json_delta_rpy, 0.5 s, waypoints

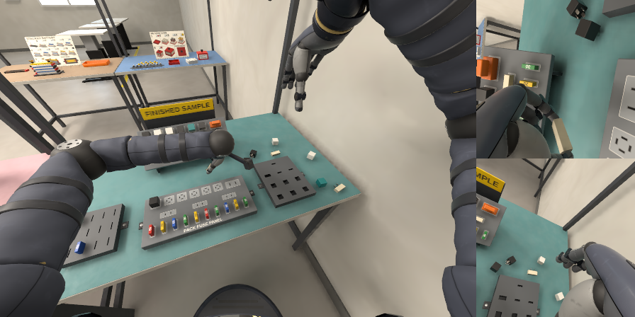R 495 -124 399, 0 0 -100, 100 0 0, 96, tips 15 -12 123, 21 106 124, 4 106 125, -13 107 122, -28 104 102. L 549 103 89, -2 48 -88, -96 22 14, 27, tips 15 -18 124, 16 -74 125, 6 -45 62, -10 -43 56, -22 -41 51. Base. Head 0 45. Camera 132 0 551, 71 0 -71, 0 -100 0

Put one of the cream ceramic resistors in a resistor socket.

{"right": {"position": {"x": -0.1, "y": 0.1, "z": 0.1}, "rotation": {"roll": -0.1, "pitch": 0.0, "yaw": 0.0}, "thumb": {"thumb_x": 0.0, "thumb_y": 0.1, "thumb_z": 0.0}}, "left": {"position": {"x": -66.8, "y": 52.6, "z": 13.1}, "rotation": {"roll": -27.6, "pitch": 13.0, "yaw": -21.2}, "grip": 0.12, "thumb": {"thumb_x": 1.4, "thumb_y": -14.7, "thumb_z": -2.0}, "index": {"index_x": 1.3, "index_y": 13.9, "index_z": -2.9}, "middle": {"middle_x": 0.0, "middle_y": 0.0, "middle_z": -0.1}, "ring": {"ring_x": -0.2, "ring_y": -0.2, "ring_z": -0.3}, "little": {"little_x": 0.4, "little_y": 0.0, "little_z": -0.1}}}
